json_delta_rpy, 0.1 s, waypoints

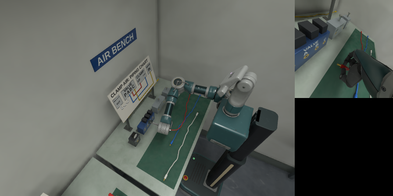R 409 61 45, 13 2 -99, 13 -99 0, 1, tips 17 35 106, 19 56 108, 6 45 62, -10 43 55, -22 42 50. Base. Camera 124 609 1081, 41 -54 -74, -84 -54 -7

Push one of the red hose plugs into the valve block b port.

{"arm": {"position": {"x": 6.5, "y": -3.2, "z": -4.9}, "rotation": {"roll": 0.2, "pitch": 0.2, "yaw": -6.0}, "grip": 0.00, "thumb": {"thumb_x": 1.7, "thumb_y": 8.5, "thumb_z": -4.0}, "index": {"index_x": 1.4, "index_y": -9.4, "index_z": -5.6}, "middle": {"middle_x": 0.0, "middle_y": 0.1, "middle_z": 0.9}, "ring": {"ring_x": 0.5, "ring_y": -1.3, "ring_z": 1.3}, "little": {"little_x": 0.5, "little_y": 0.0, "little_z": 0.3}}, "base": {"forward": -0.2, "left": -0.2, "turn_left": 0.0}}
